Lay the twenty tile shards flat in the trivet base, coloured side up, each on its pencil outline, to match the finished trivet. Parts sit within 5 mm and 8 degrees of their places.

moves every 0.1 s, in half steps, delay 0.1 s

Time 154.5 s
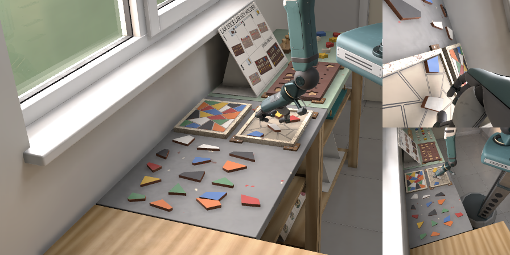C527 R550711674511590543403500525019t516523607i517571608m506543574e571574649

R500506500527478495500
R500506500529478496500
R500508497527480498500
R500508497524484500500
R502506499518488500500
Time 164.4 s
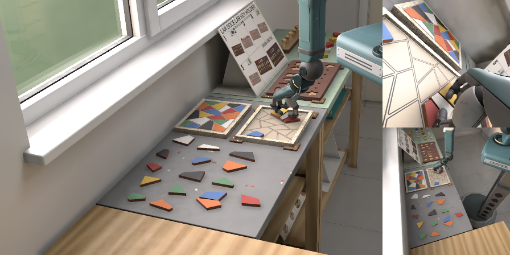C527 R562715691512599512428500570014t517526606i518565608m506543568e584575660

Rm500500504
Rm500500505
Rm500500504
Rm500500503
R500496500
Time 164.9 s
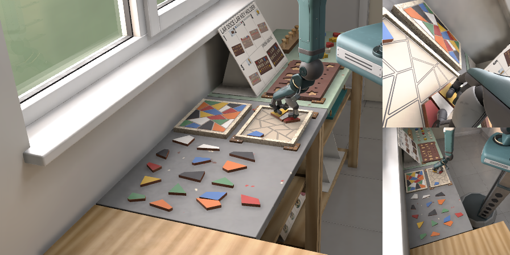C527 R562715691512599512428500570015t517525606i518569608m506543573e584575660

R500492500
R500484500
R500478500
R500476500
R502476499
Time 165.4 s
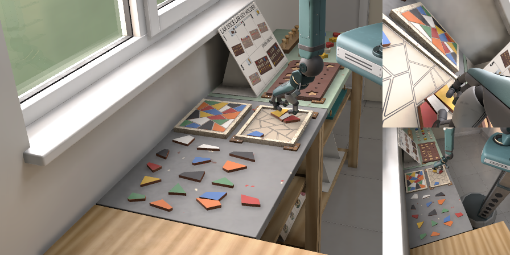C527 R562711691512599512428500570015t517525606i518569608m506543574e585571660

R500482500
R500488500
hold
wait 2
Rt498489503i498511502
Rt498489504i498513504
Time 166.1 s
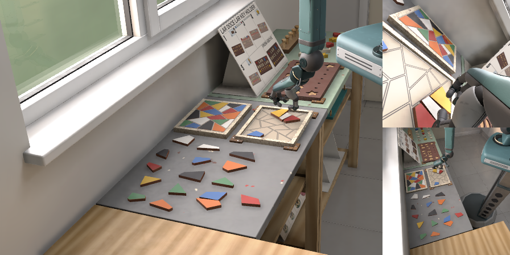C527 R562707691512599512428500570015t517525606i518569608m506543574e585567659

Rt498489504
hold
hold
hold
hold
hold
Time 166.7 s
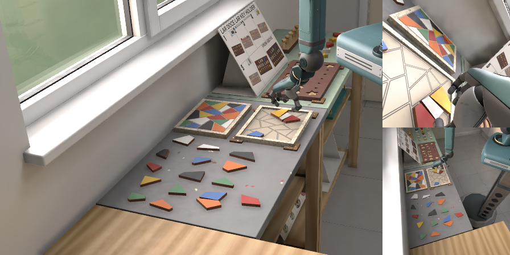C527 R562707691512599512428500570035t515513611i516581612m506543574e585567659

Rt500499501i499501501
Rt501495506i499506507
Rt503487512i499515512
Rt498481511i500520510
Rt497481506i501516505
Rt501487502
Rt501495500i501503500
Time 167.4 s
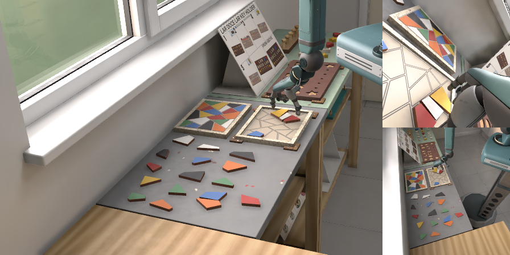C527 R562707691512599512428500570064t515494623i515603624m506543574e585567659

Rt501498500
Rt499499500
hold
hold
R493492492500498500500t500505501i500494501
R486486483500496500500t500511501i500487501
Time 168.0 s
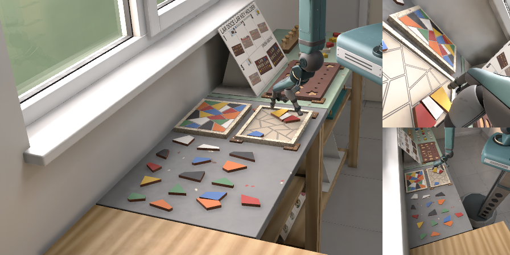C527 R562707691512599512428500570071t515488623i516604624m506543574e585567659

R472488468500494503500i500487501
R462494453498496507500t500513500
R452496444495498510500t500512500i500492499
R444496435492498512500t500513500i500490499
R437498430493498514500t500513500i500489500
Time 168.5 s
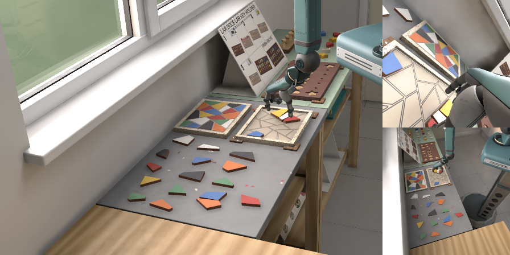C527 R554705681507599511426498567047t515504624i516589626m506543574e579565654

R436500429492496515500t500512500i500489500
R437500425491496514500t500509500i500495500
R437500425491498514500t500502500i500495500
R437500425489498515500t500501500
R437498427489498515500t500501500i500497500
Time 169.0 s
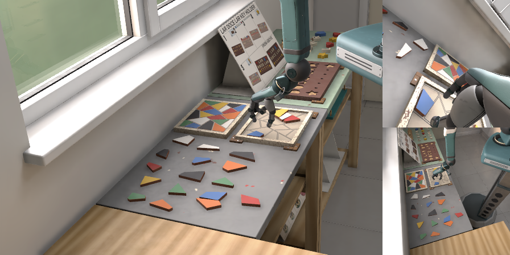C527 R537705662494600503424493565025t515519624i516575625m506543574e567566643

R436498429489496512500t501512498i501488498m500500498
R436500429489496512500t500504499i500496499m500501500
R436502429488496513500t499500500i499502500m500500501
R434502427486498512500t499495501
R436500426485498510500
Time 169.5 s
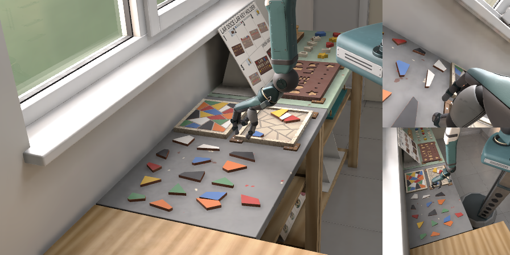C527 R519704643482598493424491564017t516524623i516569624m506544574e557568629

R436500426486498512500
R437500427486498512500
R437502427485498510500
R436502429484500509500
R436500429484500509500
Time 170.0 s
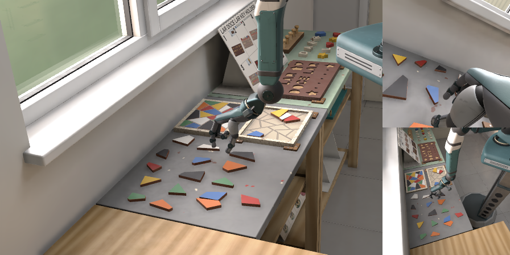C527 R501705623473594479423492564022t515521624i515573625m506543575e551572615

R437500427484500509500
R440502428484500509500
R440504428482500507500
R438504429482502507500
R440508430482502507500
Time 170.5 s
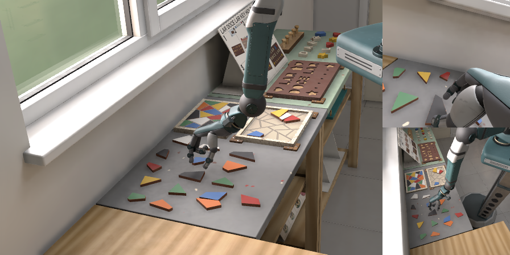C527 R484705603466587465424496565022t515521624i515573625m506543575e547577602

R440508433484502506500
R447512442488500505500
R458518454493498504500
R475524471
R488524486498498501500
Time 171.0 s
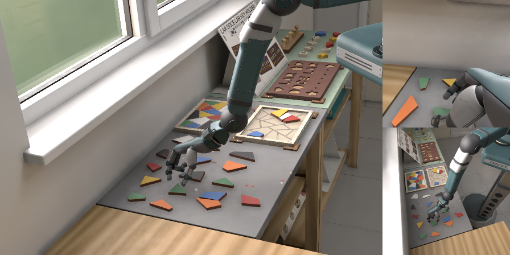C527 R469708587462581454424501565022t515521624i515573625m506543575e546587593

R496516495
R500506500500500500500
hold
hold
hold
R502502499
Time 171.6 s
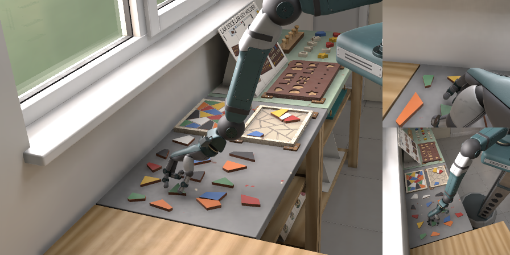C527 R467712585462580454424502565022t515521624i515573625m506543575e546591592

R503506497
R503510500
R501512502
R501510502
R502506499
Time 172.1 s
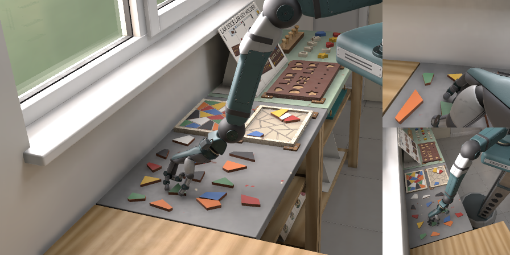C527 R468714585462580454424502565022t515521624i515573625m506543575e546593592

R502502499505496496500
R502498499510492494500
R503496497513486491500
R506498498516484488500
R507498496518480487500
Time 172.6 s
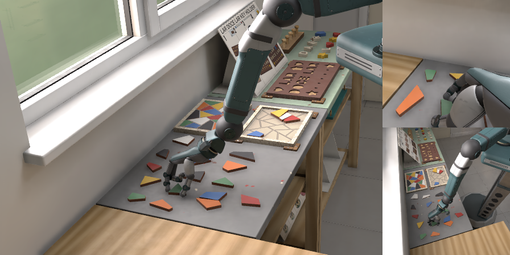C527 R468715584470586458419501559022t515521624i515573625m506543575e546592591

R507498496521478487500
R507498496519478489500
R509498498519478491500
R510498496519476491500
R510498496519476491500
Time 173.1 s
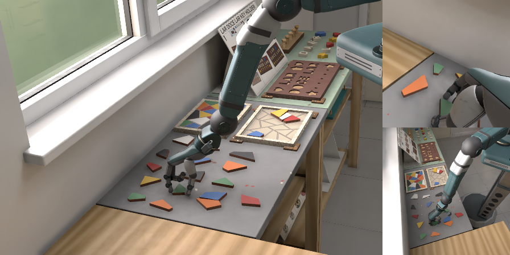C527 R471715584487595470409500541022t515521624i515573625m506543575e546588591

R510498496520476493500
R511500498519476494500
R510500499519476494500
R510500499519474497500
R511498498520474499500
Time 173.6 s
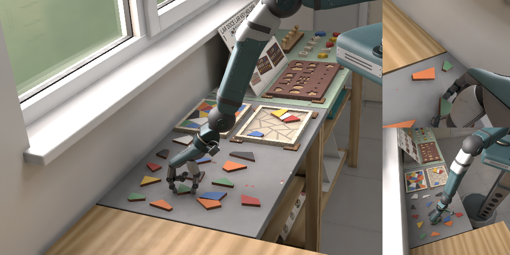C527 R474715584498599486402501519022t515521624i515573625m506543575e546586590

R513500499518474500500
R513500502518476500500
R513500502518476500500
R511500504518474500500
R510500505518474500500
